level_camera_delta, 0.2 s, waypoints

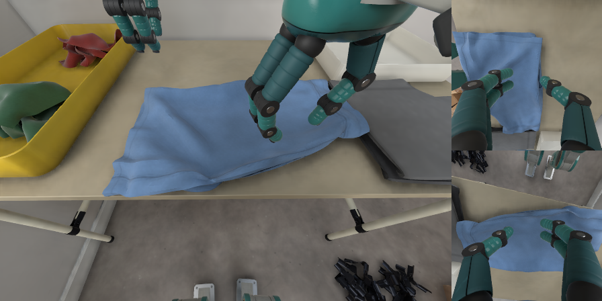R 83 133 142, 0 100 0, -96 0 -27, 44, tips 0 -31 145, 12 30 146, -12 30 146. L -118 97 298, 0 100 0, -1 0 100, 43, tips 0 31 146, 12 -30 146, -12 -30 147. Base. Head 0 54. Camera 248, 0 81 58, 100 0 0

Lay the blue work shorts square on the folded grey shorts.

R497501499500518500501t500500500i500500500m500500500 L508505505500500500501t500500500i500500500m500500500 B500500500
